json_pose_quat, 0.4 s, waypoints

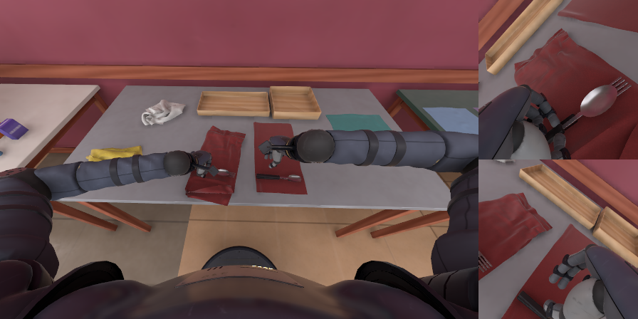R 443 -108 132, -2 14 -99, 99 11 0, 23, tips 15 28 124, 24 66 126, 6 66 125, -10 40 66, -21 39 59. L 472 134 17, -1 0 -100, -96 27 1, 3, tips 18 -33 106, 18 -58 108, 7 -44 65, -10 -42 58, -22 -41 52. Base. Head 0 54. Camera 123 0 584, 58 0 -81, 0 -100 0
{"right": {"position": [0.443, -0.108, 0.132], "rotation": [0.054, -0.665, -0.744, -0.046], "gripper": 0.023, "thumb": [0.015, 0.028, 0.124], "index": [0.024, 0.066, 0.126], "middle": [0.006, 0.066, 0.125], "ring": [-0.010, 0.040, 0.066], "little": [-0.021, 0.039, 0.059]}, "left": {"position": [0.472, 0.134, 0.017], "rotation": [0.002, 0.605, -0.796, -0.003], "gripper": 0.003, "thumb": [0.018, -0.033, 0.106], "index": [0.018, -0.058, 0.108], "middle": [0.007, -0.044, 0.065], "ring": [-0.010, -0.042, 0.058], "little": [-0.022, -0.041, 0.052]}, "base": [0.000, 0.000, 0.000], "head": [-0.001, 0.950]}

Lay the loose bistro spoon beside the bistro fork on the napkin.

{"right": {"rotation": [0.054, -0.662, -0.746, -0.045], "thumb": [0.015, 0.027, 0.124]}, "left": {"position": [0.482, 0.114, 0.015], "rotation": [0.001, 0.605, -0.796, -0.002], "gripper": 0.001, "thumb": [0.018, -0.036, 0.105], "index": [0.019, -0.055, 0.106], "ring": [-0.010, -0.041, 0.058], "little": [-0.021, -0.041, 0.052]}}
